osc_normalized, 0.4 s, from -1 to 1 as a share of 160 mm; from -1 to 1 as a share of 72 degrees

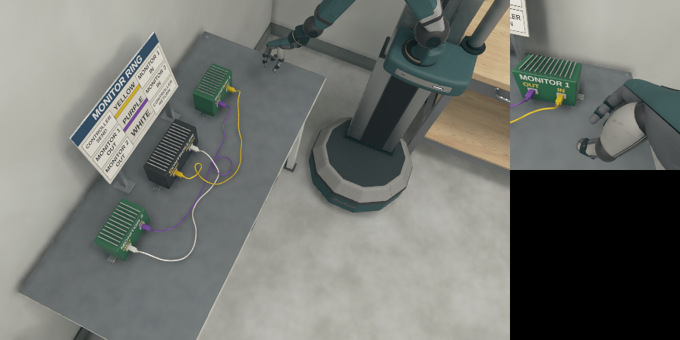R 276 -505 159, 48 -4 -88, -28 -95 -11, 16, tips 15 25 124, 16 68 126, 7 44 74. Base. Camera 1341 -137 1454, -43 -16 -89, -41 91 3

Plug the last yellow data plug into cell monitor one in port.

[-0.046, 0.083, 0.088, -0.028, 0.122, 0.158, 0.68, 0.000, 0.000, 0.000, 0.000, 0.000, 0.000, 0.000, 0.000, 0.000, 0.000, 0.000, 0.000]
